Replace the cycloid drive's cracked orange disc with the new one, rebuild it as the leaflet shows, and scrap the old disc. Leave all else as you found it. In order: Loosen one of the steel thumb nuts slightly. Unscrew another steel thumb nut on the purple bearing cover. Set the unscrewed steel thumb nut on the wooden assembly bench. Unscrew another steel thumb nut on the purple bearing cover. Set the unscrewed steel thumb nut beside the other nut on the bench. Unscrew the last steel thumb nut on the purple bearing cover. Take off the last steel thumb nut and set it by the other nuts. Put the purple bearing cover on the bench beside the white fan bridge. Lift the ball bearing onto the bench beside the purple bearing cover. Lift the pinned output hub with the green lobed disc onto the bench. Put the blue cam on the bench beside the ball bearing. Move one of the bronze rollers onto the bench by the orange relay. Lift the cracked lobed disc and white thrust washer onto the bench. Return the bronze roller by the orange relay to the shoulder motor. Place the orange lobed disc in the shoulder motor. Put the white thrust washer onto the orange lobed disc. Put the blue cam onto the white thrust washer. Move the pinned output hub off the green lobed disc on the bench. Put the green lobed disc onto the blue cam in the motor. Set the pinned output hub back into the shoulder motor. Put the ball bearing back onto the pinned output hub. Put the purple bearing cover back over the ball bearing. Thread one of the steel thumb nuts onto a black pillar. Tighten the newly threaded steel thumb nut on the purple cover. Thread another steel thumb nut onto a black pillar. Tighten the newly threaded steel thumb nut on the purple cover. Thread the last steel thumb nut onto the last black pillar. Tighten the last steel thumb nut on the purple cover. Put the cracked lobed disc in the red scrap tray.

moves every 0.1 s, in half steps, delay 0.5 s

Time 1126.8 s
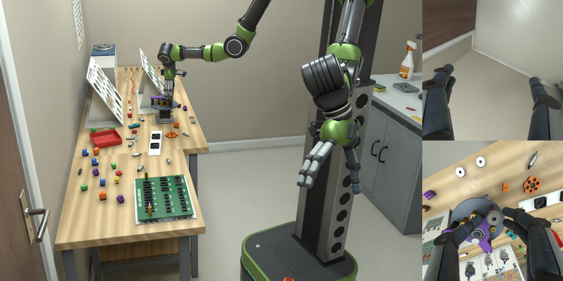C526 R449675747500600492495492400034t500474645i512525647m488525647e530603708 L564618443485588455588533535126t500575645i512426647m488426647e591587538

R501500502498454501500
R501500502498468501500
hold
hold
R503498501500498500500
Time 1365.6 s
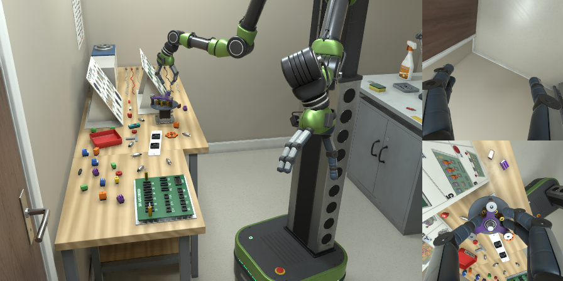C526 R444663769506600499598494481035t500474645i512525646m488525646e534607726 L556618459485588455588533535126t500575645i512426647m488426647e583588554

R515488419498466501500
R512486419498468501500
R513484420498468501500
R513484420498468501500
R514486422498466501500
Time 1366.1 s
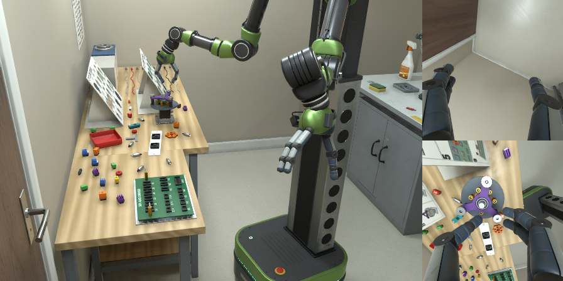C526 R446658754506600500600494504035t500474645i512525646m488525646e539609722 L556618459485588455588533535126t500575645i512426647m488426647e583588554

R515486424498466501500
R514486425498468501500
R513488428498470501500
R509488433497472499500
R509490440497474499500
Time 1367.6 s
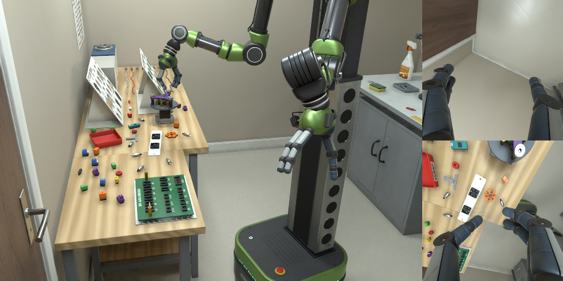C526 R453650710503600502578496563035t500474645i512525646m488525646e549612713 L556618459485588455588533535126t500575645i512426647m488426647e583588554

hold
hold
R499500503
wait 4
Rt500493502i500507502m500507502
Rt500477504i500523504m500522504
Rt500465503i500536503m500533503
Rt500460498i500536499m500540498
Rt500472496i500528496m500529496
hold
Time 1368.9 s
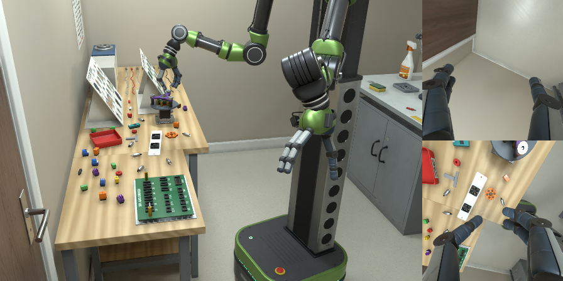C526 R453650708503600502577496564035t500474645i512525646m488525646e549612713 L556618459485588455588533535126t500575645i512426647m488426647e583588554

hold
hold
hold
R502504503e497506499 L502504503e499504498
R502514503e497516499 L502514503e499514498
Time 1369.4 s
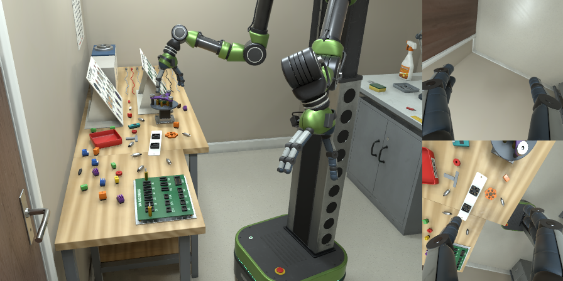C526 R453650708503600502577496564120t500430647i512566649m488568648e549612713 L556618459485588455588533535126t500575645i512426647m488426647e583588554

R501528502e497530499 L502528503e499528498
R501542502e497542499 L501540502e499540498
R501554502e498548501 L501552502e499548498
R501562502e500550500 L501558502e498550501
R501558502e500550500 L501554502e498550501
R499552503e498550501 L502550503e499550498
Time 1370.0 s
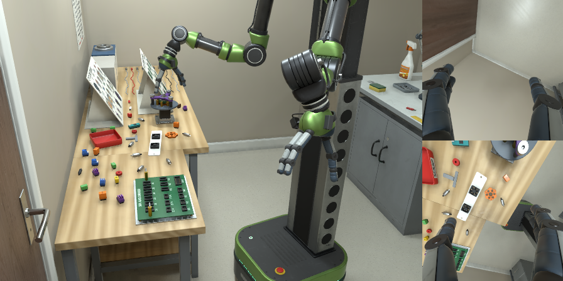C526 R453652708503600502577496564126t500425646i512573647m488574647e549613713 L556620459485588455588533535126t500575645i512426647m488426647e583589554

R501548504e497550499 L502548503e499550498
R502548503e497550499 L502548503e499550498
R501550502e498550501 L501548502e499548498
R501550502e498550501 L501550502e497548499
R501548502e497550499 L499546503e499548498
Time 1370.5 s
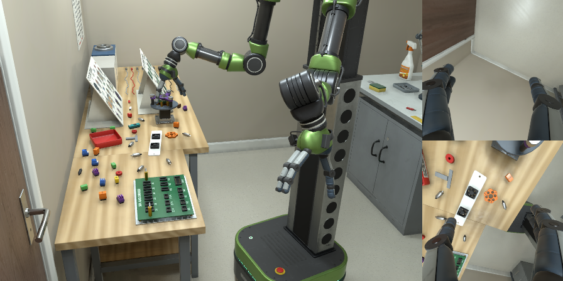C526 R453664708503600502577496564126t500425646i512573647m488574647e549623713 L556632459485588455588533535126t500575645i512426647m488426647e583599554

R501548502e497550499 L501546504e497550499
R501548502e497550499 L502546503e499550498
R501550502e497550499 L502550503e499550498
R501548502e497550499 L501548502e499548498
R501548502e497550499 L501546502e499548498
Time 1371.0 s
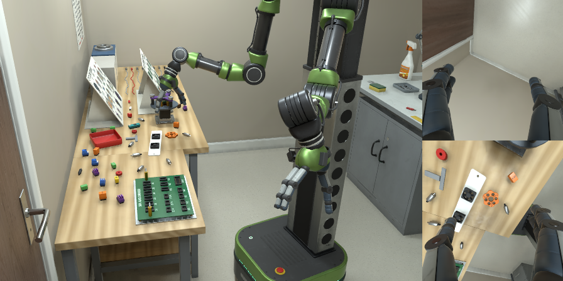C526 R453675708503600502577496564126t500425646i512573647m488574647e549634713 L556644459485588455588533535126t500575645i512426647m488426647e583610554

R501550502e498550501 L501548502e499548498
R501548502e498550501 L502548503e499548498
R502546503e497550499 L502544503e499548498
R502536503e496550501 L501534502e498546497
R501524502e496536501 L501522502e498532497
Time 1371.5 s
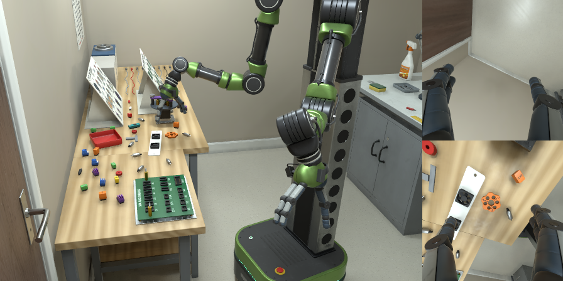C526 R453687708503600502577496564126t500425646i512573647m488574647e549645713 L556655459485588455588533535126t500575645i512426647m488426647e583622555

R499510503
hold
hold
hold
hold
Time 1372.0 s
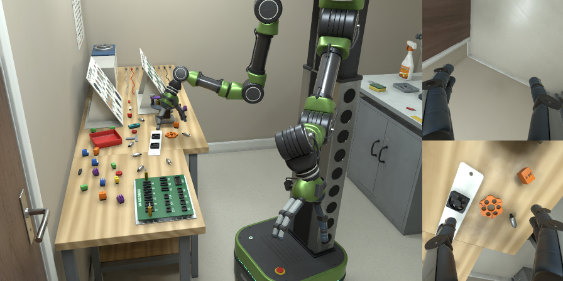C526 R453697708503600502577496564126t500425646i512573647m488574647e549657713 L556665459485588455588533535126t500575645i512426647m488426647e583633554

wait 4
Rm500499500
R501502502t500509500i500491500m500491500
R501504502t500512500i500489500m500488500
R501508502t500511500i500489500m500489500
R501510502t500510499i500490499m500489499
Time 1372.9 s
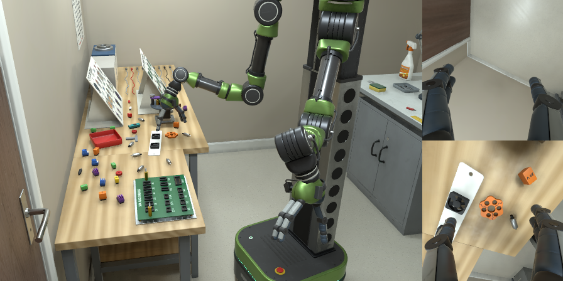C526 R453697708503600502577496564126t500425646i512573647m488574647e549659713 L556666459485588455588533535126t500575645i512426647m488426647e583635554

R501514502498498501500t500510500i500490500m500489500
R501516502t500511500i500490500m500488500
R501518502t500511500i500489500m500487499
R501518502t500511498i500489498m500488495
R501518502t500511493i500489493m500488489
R503518501t500512487i500488487m500495493
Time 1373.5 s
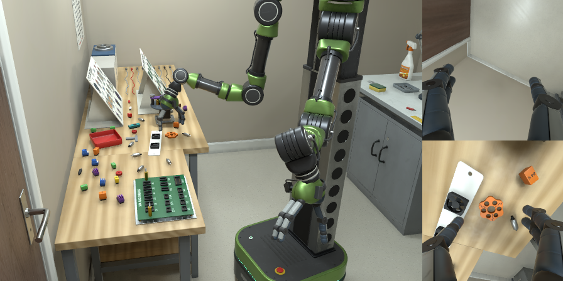C526 R453699708503600502577496564100t500441646i512558647m488557647e549659713 L556666459485588455588533535126t500575645i512426647m488426647e583635554

R503518501t500505493i500495493m500496493
R503518501t500504493i500496493m500497494
R501518502t500501500i500499500m500498499
R501514502t500505499i500497499m500497500
R501510502t500501500i500499500m500499500
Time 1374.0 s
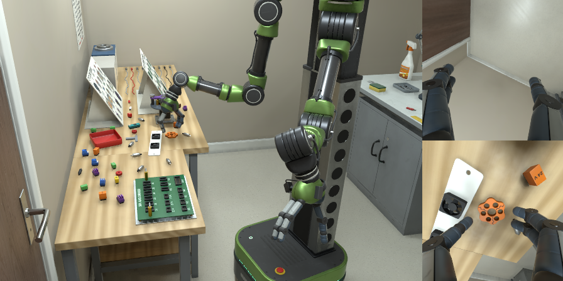C526 R453703708502600502577497564063t500458642i512540643m488537639e550659713 L556666459485588455588533535126t500575645i512426647m488426647e583635554

R501508502t500503498i500498499m500497498
Rt500505498i500496499m500496498
Rt500506498i500496499
Rt500498500i500501500m500502500
Rt500499499i500501499m500501499
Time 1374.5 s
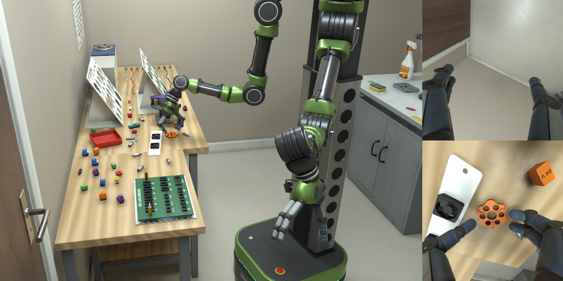C526 R453707708502600502577497564051t500466635i512534635m488533635e551659713 L556666459485588455588533535126t500575645i512426647m488426647e583635554

Rt500495499i500503498m500503500
hold
Rm500502500
hold
hold
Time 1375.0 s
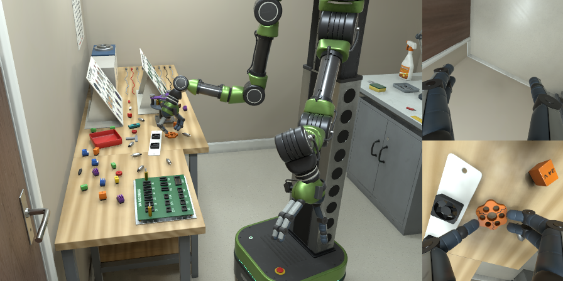C526 R453708708502600502576497564045t500469633i512531634m488531633e551659713 L556666459485588455588533535126t500575645i512426647m488426647e583635554

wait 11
R501500502
R501502502
R502506503
R502508503
R501510504
R499510503
R501510502
R501508502
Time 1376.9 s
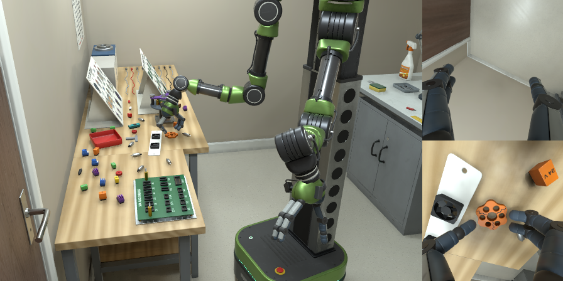C526 R453708708502600502577497564051t500465632i512533632m488533633e551659713 L556666459485588455588533535126t500575645i512426647m488426647e583635554

R502508503
R502506503
R502504503
R501502502
hold
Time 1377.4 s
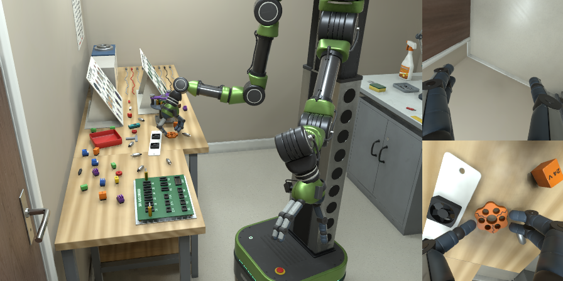C526 R453710708502600502577497564051t500465632i512533632m488533633e551659713 L556666459485588455588533535126t500575645i512426647m488426647e583635554

hold
hold
hold
hold
hold
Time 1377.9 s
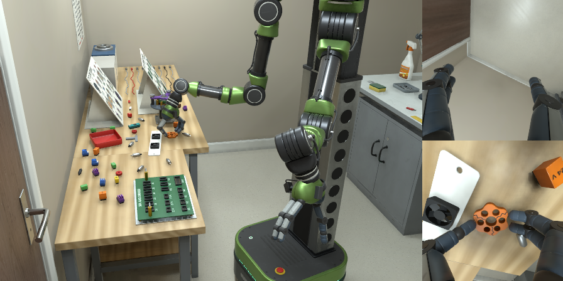C526 R453711709502600502577497564051t500465632i512533632m488533633e551659713 L556666459485588455588533535126t500575645i512426647m488426647e583635554

hold
hold
R501500502
R501502502
hold
hold
hold
R501502502
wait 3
Rt500505498i500496498m500496498
Ri500495498m500495498
Rt500500499
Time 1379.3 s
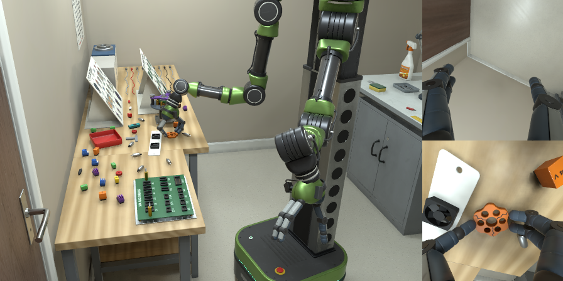C526 R453712708502600502577497564051t500465632i512533632m488533633e551659713 L556666459485588455588533535126t500575645i512426647m488426647e583635554

Rt500501500i500500501m500500501
R501500502t500503499i500499500m500499500
hold
Rt500504498i500497498m500498498
Rt500504498i500496498m500496498
Rt500504499
R501500502t500504499
R501498502i500496499m500496499
R501496502t500505499
R501494502
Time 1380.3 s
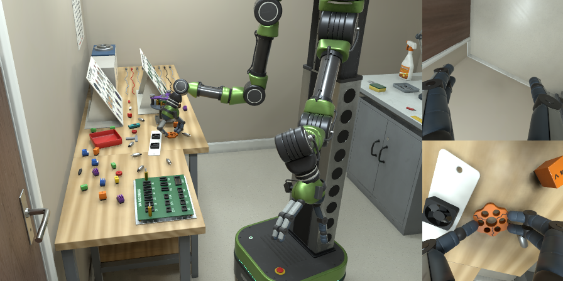C526 R453712708502600502576497564043t500470629i512530631m488530631e551659713 L556666459485588455588533535126t500575645i512426647m488426647e583635554

R501490502t500507498i500495499m500495499
R501486502
R501484502
R501482502
R501482502
R499482503
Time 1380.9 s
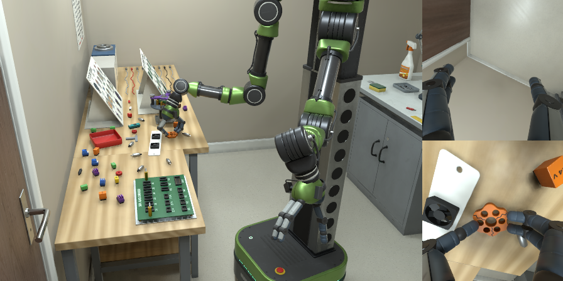C526 R453711708502600502577497564043t500470629i512530630m488530630e551659713 L556666459485588455588533535126t500575645i512426647m488426647e583635554

R499486503
hold
R502496503
hold
hold
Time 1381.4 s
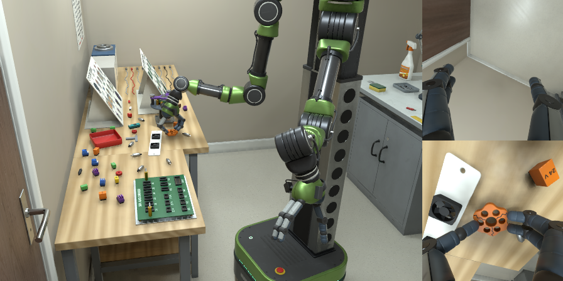C526 R453708708502600502576497564043t500470629i512530631m488530631e551659713 L556666459485588455588533535126t500575645i512426647m488426647e583635554

hold
hold
hold
hold
hold
hold
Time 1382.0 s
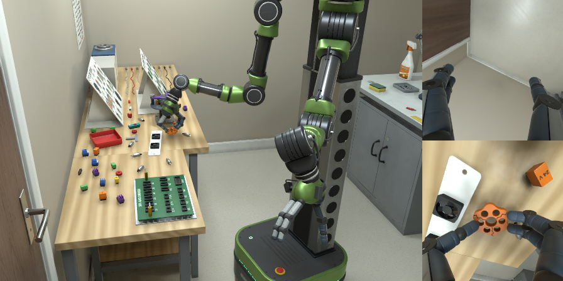C526 R453706709502600502577497564043t500470629i512530631m488530631e551659713 L556666459485588455588533535126t500575645i512426647m488426647e583635554

R500496500
R497494499
R496490501
R493486500
R492480498
R489474498
R486470497
R485468496
R482464495
R479458495
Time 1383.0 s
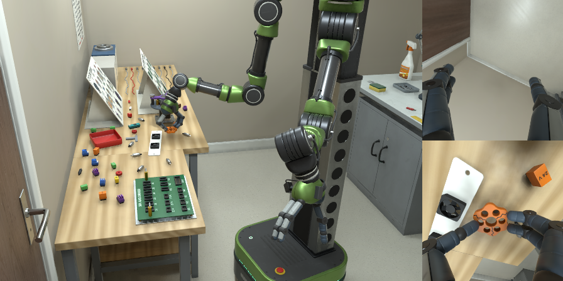C526 R452704708502600502576497564043t500470629i512530631m488530631e550659713 L556666459485588455588533535126t500575645i512426647m488426647e583635554

R474454494
R470454492
R463458492
R459462490500502500500
R453468489500504500500
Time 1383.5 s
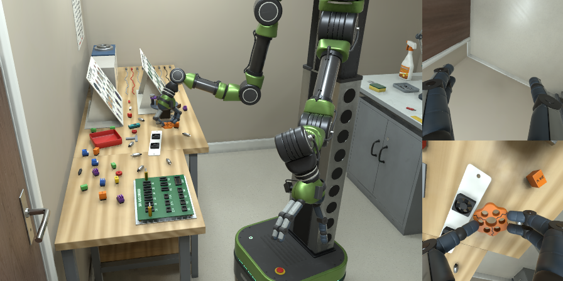C526 R449697707502600502576497564043t500470629i512530631m488530631e546659713 L556666459485588455588533535126t500575645i512426647m488426647e583635554

R450472488500506500500
R445478487500506500500
R442482487500506500500
R439486486500506500500
R439488489500508500500
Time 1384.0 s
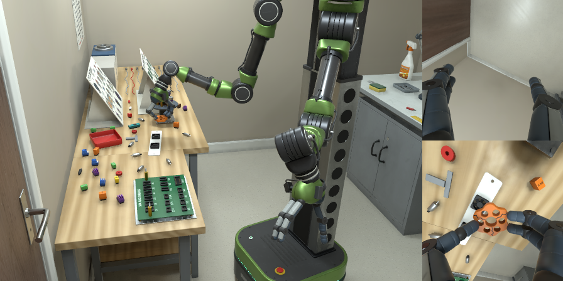C526 R440688705502600502577497564043t500470629i512530631m488530631e537657713 L556666459485588455588533535126t500575645i512426647m488426647e583635554

R439488489
R438486487499506503500
R439484486499506503500
R439484486499508503500
R439486486500508500500
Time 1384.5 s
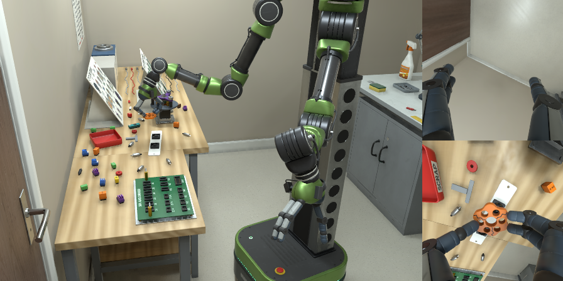C526 R428684702503600502580496560043t500470629i512530631m488530631e524652712 L556666459485588455588533535126t500575645i512426647m488426647e583635554

R439486486500506500500
R441486485500506500500
R442486487499506503500
R442486487499506503500
R442484487499506503500
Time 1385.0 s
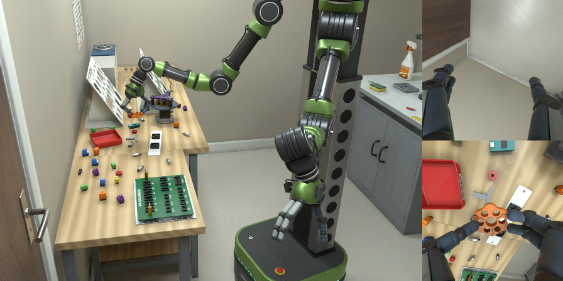C526 R413681698503600502583497556043t500470629i512530631m488530631e512646711 L556666459485588455588533535126t500575645i512426647m488426647e583635554

R441484485500506500500
R444486485500506500500
R448488488500506500500
R453490489499506503500
R457490491499506503500
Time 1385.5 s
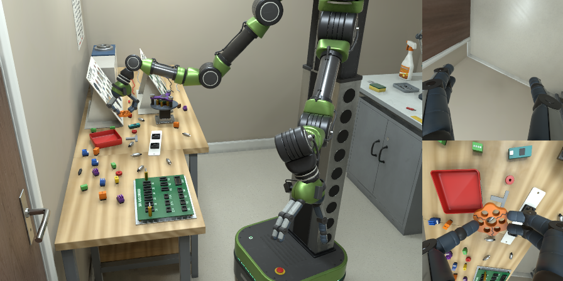C526 R399679695503600502586497552043t500470629i512530631m488530631e499637709 L556666459485588455588533535126t500575645i512426647m488426647e583635554

R463490492
R467490494500504500500
R472492495
R478492496
R483494497499502503500
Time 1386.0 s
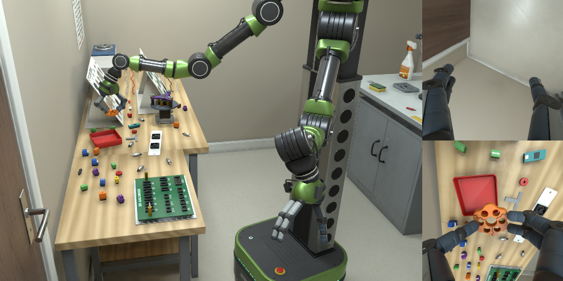C526 R387676692503600501588496548043t500470629i512530631m488530631e488625707 L556666459485588455588533535126t500575645i512426647m488426647e583635554

R489494498
R493496500
hold
hold
hold
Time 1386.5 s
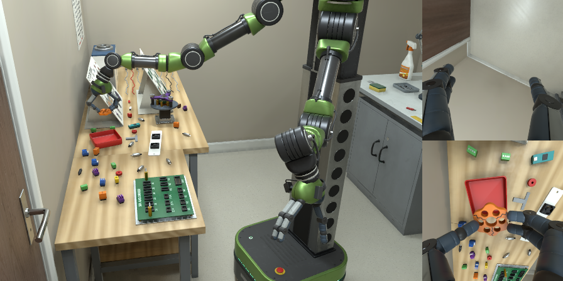C526 R380675690504600501589496545043t500470629i512530631m488530631e480614705 L556666459485588455588533535126t500575645i512426647m488426647e583635554

hold
hold
R504496502
R506496501
hold
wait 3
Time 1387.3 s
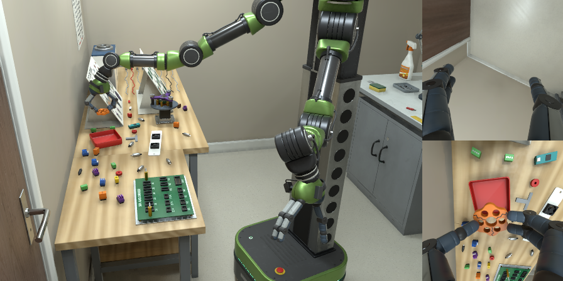C526 R378675690502600501589497545043t500470629i512530631m488530631e479612705 L556666459485588455588533535126t500575645i512426647m488426647e583635554

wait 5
R503504501e493494497 L501504502e496504498
R503516501e493508497 L501516502e496516498
R503532501e493524497 L501532502e496532498
R504548502e494534499 L501548502e497544499
R504554502e494536499 L501554502e498548501
R504552502e494534499 L501552502e498546501
R502544503500500500500e494534499 L502544503e497544499
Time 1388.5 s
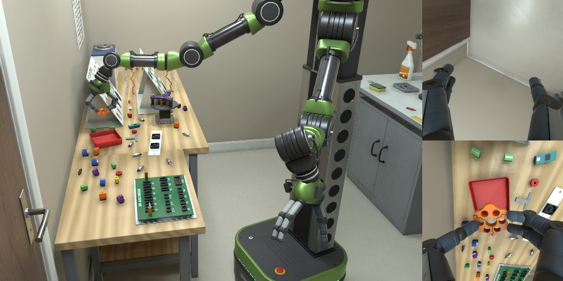C526 R378675690502600501589497545043t500470629i512530631m488530631e479612705 L556666459485588455588533535126t500575645i512426647m488426647e583635554

R502542503e494536499 L502542503e498544497
R504542502e494540499 L502544503e498546497
R503546501e496540498 L501546502e498546497
R503548501e496540498 L503548501e498546497
R503546501e496540498 L503546501e498546497
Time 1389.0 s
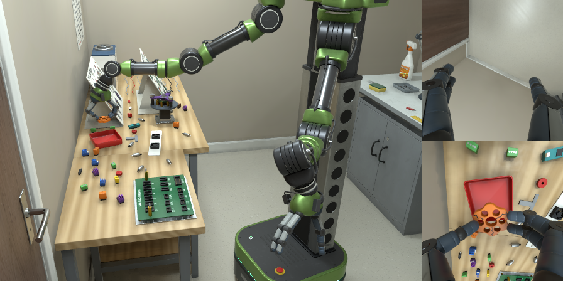C526 R378685690503600501589497545043t500470629i512530631m488530631e479620705 L556676459485588455588533535126t500575645i512426647m488426647e583644555

R504544502e496542498 L503546501e498546497
R504546502e496542498 L501546502e496546498
R504544502e496542498 L501544502e496546498
R503538501e497542499 L501536502e497544495
R503522501e497534499 L501522502e497534495
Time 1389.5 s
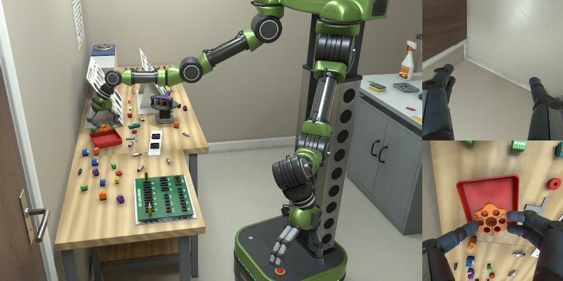C526 R378696690503600501589497545043t500470629i512530631m488530631e478631705 L556687459485588455588533535126t500575645i512426647m488426647e583655555

hold
hold
hold
hold
hold
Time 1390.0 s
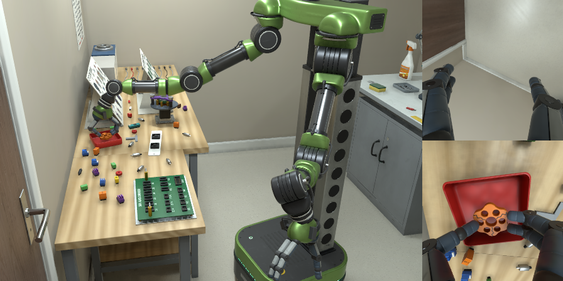C526 R378706690503600501589497545043t500470629i512530631m488530631e478642705 L556697459485588455588533535126t500575645i512426647m488426647e583666555

hold
L501500502
hold
hold
hold
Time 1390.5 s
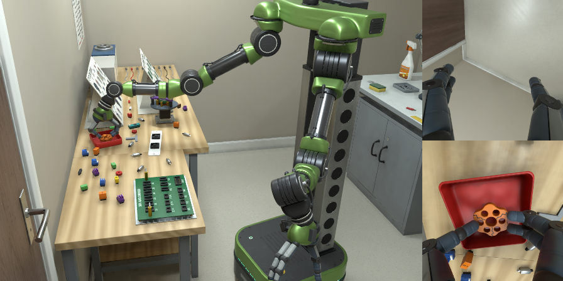C526 R378707690503600501589497545043t500470629i512530631m488530631e479645705 L556699459485588455588533535126t500575645i512426647m488426647e583668554

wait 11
R503500501
R501502502
R501504502
R501506502
R502506499
R502504499
R502504499
R501504502
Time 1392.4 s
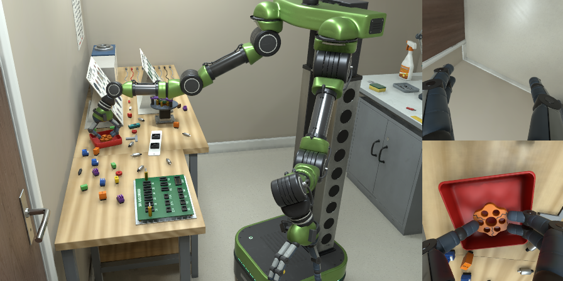C526 R378708690503600501589497545043t500470629i512530631m488530631e478644705 L556699459485588455588533535126t500575645i512426647m488426647e583668554

hold
R501502502
hold
R503498501
hold
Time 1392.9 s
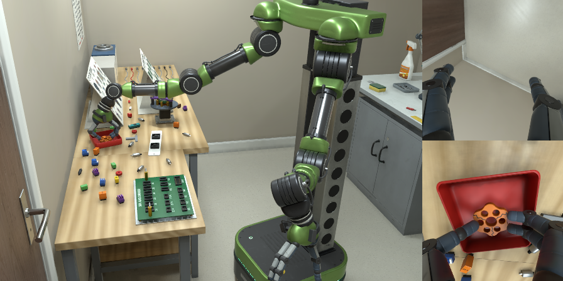C526 R378709689503600501589497545043t500470629i512530631m488530631e478643705 L556699459485588455588533535126t500575645i512426647m488426647e583668554

hold
hold
Rt500505498i500496499m500496499
Rt500502500i500499500m500499500
Rt500499500i500501500m500501500
